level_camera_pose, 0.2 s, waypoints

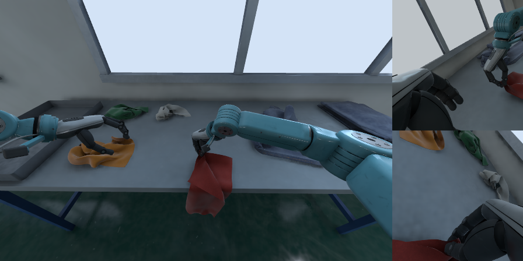R 21 415 352, 5 100 -7, -62 9 78, 0, tips 19 43 123, 20 55 125, 3 50 124. L -245 292 286, 46 89 6, -54 34 -77, 46, tips 15 -16 124, 21 -77 125, 4 -77 125. Base. Head 0 40. Camera 466, 0 64 77, 100 0 0
R505604338505600493438509578000t500500500i500500500m500500500 L439573322546589506446534423046t500500500i500500500m500500500 B500500500 E500500

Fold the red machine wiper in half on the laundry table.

R502605344503600496439506579000t500523488i499482492m501495497 L439573322546589506446534423047i500501500m500501500
